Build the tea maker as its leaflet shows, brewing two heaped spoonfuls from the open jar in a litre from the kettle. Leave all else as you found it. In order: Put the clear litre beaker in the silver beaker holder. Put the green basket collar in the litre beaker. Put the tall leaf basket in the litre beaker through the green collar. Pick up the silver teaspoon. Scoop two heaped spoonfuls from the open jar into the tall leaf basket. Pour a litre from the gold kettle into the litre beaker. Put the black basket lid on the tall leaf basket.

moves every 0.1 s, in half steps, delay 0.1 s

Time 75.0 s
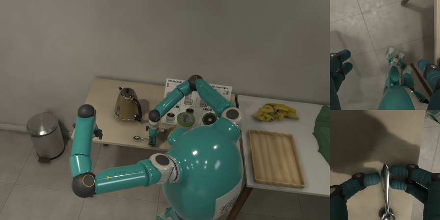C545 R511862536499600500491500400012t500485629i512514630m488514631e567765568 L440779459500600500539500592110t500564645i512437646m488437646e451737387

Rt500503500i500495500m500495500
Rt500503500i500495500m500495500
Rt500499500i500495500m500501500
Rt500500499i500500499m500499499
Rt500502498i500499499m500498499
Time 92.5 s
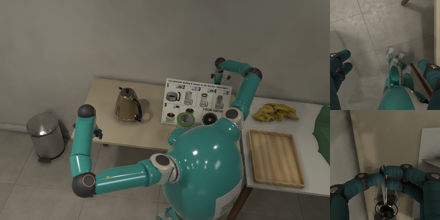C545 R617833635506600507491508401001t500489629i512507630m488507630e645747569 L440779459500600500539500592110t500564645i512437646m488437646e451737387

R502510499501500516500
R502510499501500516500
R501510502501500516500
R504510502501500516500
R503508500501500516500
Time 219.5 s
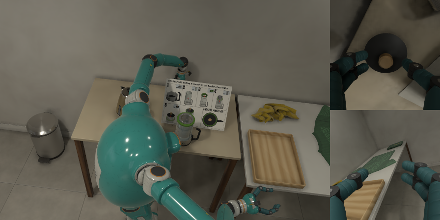C545 R651798413596498527526535410055t500464645i512535646m488535646e568750348 L554849647500600500543500410055t500537646i512464647m488465646e500761604

L500516500
hold
hold
hold
hold
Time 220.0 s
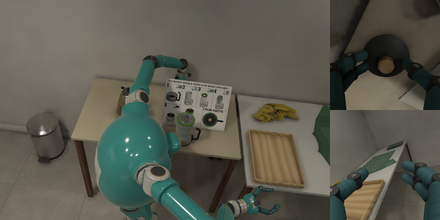C545 R651798413596498527526535410055t500464645i512535646m488535646e568750348 L554851647500600500543500410055t500537646i512464647m488465646e501763604

Lt500495500i500505500m500505500
hold
Lt500495500i500505500
Lt500495500i500505500m500505500
Lt500495500i500506500m500505500
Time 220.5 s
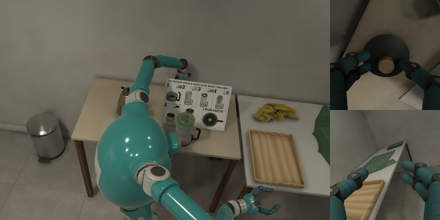C545 R651798413596498527526535410055t500464645i512535646m488535646e568750348 L554851647500600500543500410046t500532646i512469647m488469646e501763604

Lt500494500i500506500
Lt500494500i500506500m500505500
Lt500494500i500506500m500505500
Lt500494500i500506500
Lt500494500i500506500m500504500
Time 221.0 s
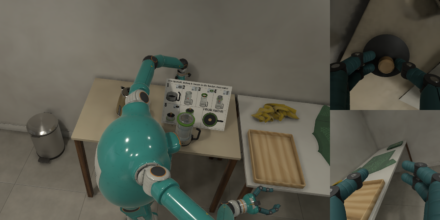C545 R651798413596498527526535410055t500464645i512535646m488535646e568750348 L554851647500600500543500410030t500524646i512477647m488476646e501763604

Lt500494500i500506500m500504500
Lt500494500i500506500m500504500
Lt500494500i500506500m500504501
Lt500500499i500506500m500499500
Lt500498499i500502499m500501499
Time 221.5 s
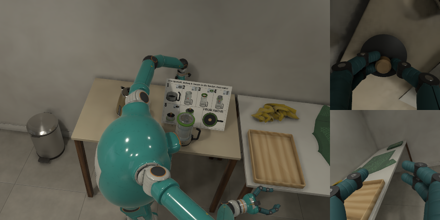C545 R651798413596498527526535410055t500464645i512535646m488535646e568750348 L554851647500600500543500410018t500517646i512485647m488479647e501763604

Lt500494497i500503498m500504498
Lt500490497i500504498m500507498
Lt500492497m500505499
Lt500493498
L500498500i500505498m500506498
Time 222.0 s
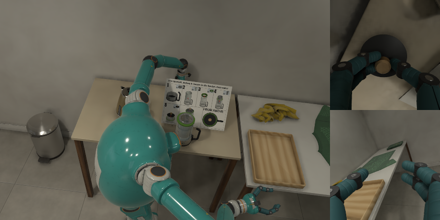C545 R651798413596498527526535410055t500464645i512535646m488535646e568750348 L554851647500600500543500410017t500516645i512485647m488479646e501763604

L500490500500500497500
L499480498
L496468498t500493497
L497462495
L497458495t500492497
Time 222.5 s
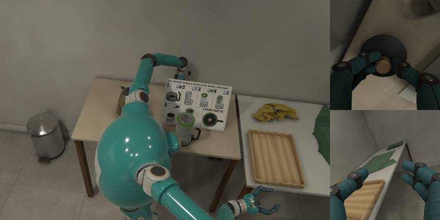C545 R651798413596498527526535410055t500464645i512535646m488535646e568750348 L554846646501600500543500410016t500516645i512486646m488480646e498761604

L498468497m500507498
Lt500492497i500506498
Lt500491497m500508498
hold
hold
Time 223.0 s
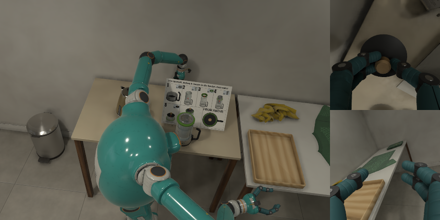C545 R651798413596498527526535410055t500464645i512535646m488535646e568750348 L553841646501600500543500410016t500516645i512486646m488480646e496757604

L501482492
L503464483
L503442476
L503426469
L505410472
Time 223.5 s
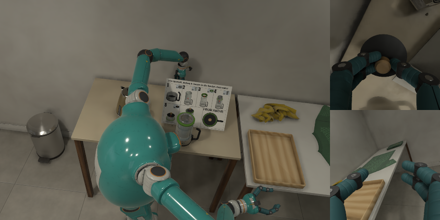C545 R651798413596498527526535410055t500464645i512535646m488535646e568750348 L554832642501600500543500410016t500516645i512486646m488479646e493753604

L504404478500500503500
L501402480
L497402482
L497402485
L496402488
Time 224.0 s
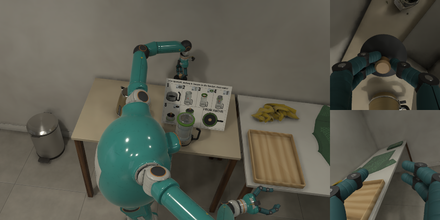C545 R651798413596498527526535410055t500464645i512535646m488535646e568750348 L554806636500600501543500410016t500516645i512486646m488479646e488745603

L497404482
L496406476
L496408463500500503500
L497416451
L498436431500500503500
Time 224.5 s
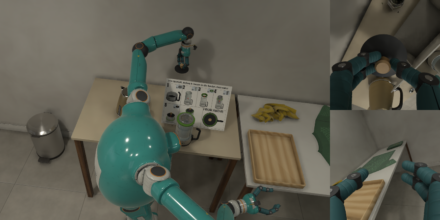C545 R651798413596498527526535410055t500464645i512535646m488535646e568750348 L553778627499600500543501410016t500516645i512486646m488479646e486739601

L498458416
L501480407500500503500
L501498404
L502510401
L503514400
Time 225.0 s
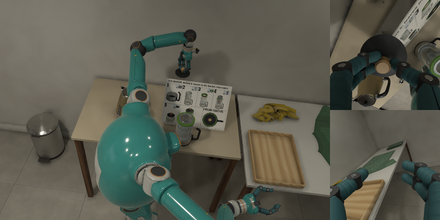C545 R651798413596498527526535410055t500464645i512535646m488535646e568750348 L553773605498600501544502410016t500516645i512486646m488479646e483738600

L506520401498500501500
L509524404e514498500
L506528403e517496500
L503532403e522498500
L506536403
